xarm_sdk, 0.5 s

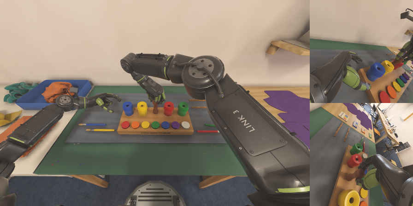R 504 0 149, -2 0 -100, -29 -96 1, 28, tips 15 26 124, 23 69 125, 6 68 125, -10 40 63, -21 39 57. L 518 230 100, -16 -86 -49, -98 18 1, 79, tips 15 1 125, 24 -93 126, 6 -93 126, -10 -40 66, -21 -39 60. Base. Head 0 45. Camera 105 4 532, 71 0 -71, 0 -100 0
right.set_servo_cartesian([503.5, -0.5, 149.1, 179.7, 1.2, -17.1])
right.set_gripper_position(246)
right.move_thumb(15.4, 25.7, 123.9)
right.move_index(23.4, 68.7, 125.3)
right.move_middle(5.7, 68.2, 124.5)
right.move_ring(-9.7, 39.8, 63.0)
right.move_little(-20.8, 39.4, 56.6)
left.set_servo_cartesian([518.1, 230.0, 99.9, 178.8, -60.5, -99.3])
left.set_gripper_position(700)
left.move_thumb(15.2, 0.8, 124.6)
left.move_index(23.7, -93.2, 125.6)
left.move_middle(6.3, -93.4, 125.5)
left.move_ring(-9.6, -39.9, 65.8)
left.move_little(-20.9, -38.8, 59.8)
base.move(0.0, 0.0, 0.0)
head.move(0.0, 45.0)

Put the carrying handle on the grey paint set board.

right.set_servo_cartesian([504.4, -2.1, 150.7, 180.5, 0.7, 34.7])
right.set_gripper_position(110)
right.move_thumb(14.9, 37.5, 121.4)
right.move_index(23.4, 62.3, 124.1)
right.move_middle(5.9, 62.6, 123.7)
right.move_ring(-9.6, 39.7, 58.3)
right.move_little(-20.6, 39.5, 53.3)
left.set_servo_cartesian([518.0, 229.4, 100.2, 178.8, -60.5, -99.3])
left.set_gripper_position(698)
left.move_thumb(15.3, 0.7, 124.6)
left.move_index(23.7, -93.4, 125.6)
left.move_middle(6.2, -93.5, 125.5)
left.move_ring(-9.7, -39.9, 65.7)
left.move_little(-20.7, -38.7, 59.8)
base.move(0.0, -0.2, 0.0)
